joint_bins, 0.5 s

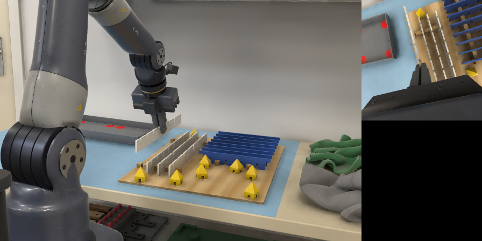R joints 6 19 104 5 32 -10, 510 -36 880, 42 0 -91, 0 -100 0, 3. Torso joints 382. Base. Camera -534 -448 1171, 92 31 -23, 33 -94 2

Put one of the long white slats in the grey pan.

124 132 122 135 131 114 0 128 128 128 128
